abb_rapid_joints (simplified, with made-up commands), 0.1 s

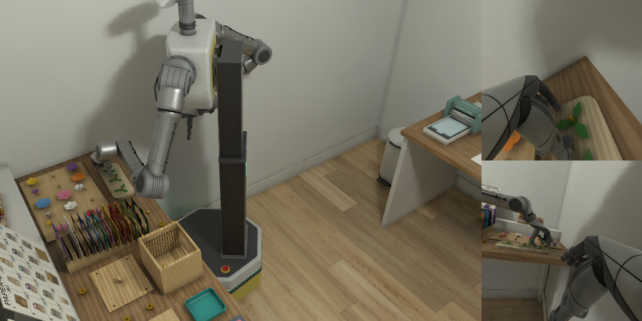R joints -55 37 -25 134 106 -5 -76, 162 -141 58, 32 54 -78, 87 16 47, 104, tips 9 -10 133, 25 112 135, 6 113 135, -11 113 131. L joints 10 36 -53 113 20 -48 19, 465 99 13, 1 -9 -100, -72 69 -7, 29, tips 15 -19 122, 17 -82 123, 6 -47 80, -11 -43 72. Torso joints 868. Base. Camera -226 1709 1349, 3 -79 -62, -100 -4 0
T_ROB_R: MoveAbsJ [-54.8,37.0,-25.5,134.0,105.8,-5.4,-76.3], v10, fine, tool0;
T_ROB_R: g_MoveTo 103.7;
T_ROB_R: Set_thumb [8.8,-10.0,133.1];
T_ROB_R: Set_index [24.9,112.3,134.9];
T_ROB_R: Set_middle [6.5,112.7,135.3];
T_ROB_R: Set_ring [-11.4,113.2,131.3];
T_ROB_L: MoveAbsJ [9.9,36.4,-53.0,113.4,19.7,-48.2,19.1], v10, fine, tool0;
T_ROB_L: g_MoveTo 29.1;
T_ROB_L: Set_thumb [14.6,-19.2,121.9];
T_ROB_L: Set_index [16.7,-82.2,123.5];
T_ROB_L: Set_middle [6.3,-46.7,80.1];
T_ROB_L: Set_ring [-10.7,-43.3,71.6];
Set_torso [867.8];
Set_base [0.0,0.0,0.0];

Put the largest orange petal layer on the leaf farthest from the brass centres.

T_ROB_R: Set_thumb [8.8,-9.9,133.1];
T_ROB_R: Set_index [24.9,112.2,134.9];
T_ROB_R: Set_middle [6.5,112.7,135.4];
T_ROB_R: Set_ring [-11.4,113.1,131.4];
T_ROB_L: MoveAbsJ [9.9,36.6,-52.9,113.9,19.8,-48.5,19.2], v20, fine, tool0;
T_ROB_L: Set_thumb [14.8,-19.0,121.9];
T_ROB_L: Set_index [16.7,-82.3,123.4];
T_ROB_L: Set_middle [6.8,-46.0,79.5];
T_ROB_L: Set_ring [-10.8,-43.3,71.7];
